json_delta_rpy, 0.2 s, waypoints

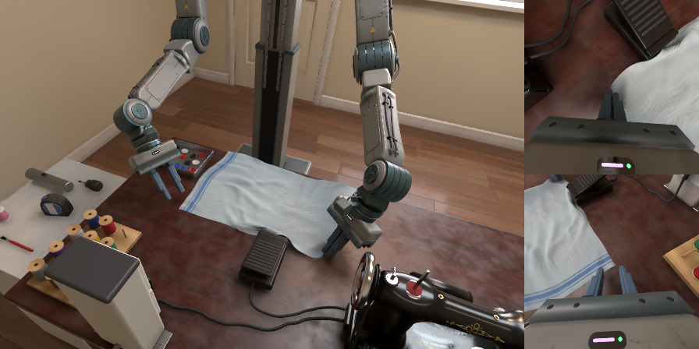R 669 -8 38, 28 61 -74, 91 -43 -1, 28. L 671 400 16, 31 -30 -90, -70 -71 -1, 2. Camera 1097 365 597, -70 -23 -68, -36 93 5

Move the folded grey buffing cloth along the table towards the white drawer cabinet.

{"right": {"position": {"x": 11.8, "y": 21.7, "z": -13.7}}, "left": {"position": {"x": -0.8, "y": -0.3, "z": -3.9}, "rotation": {"roll": 0.2, "pitch": 0.9, "yaw": -0.4}, "grip": 0.00}}
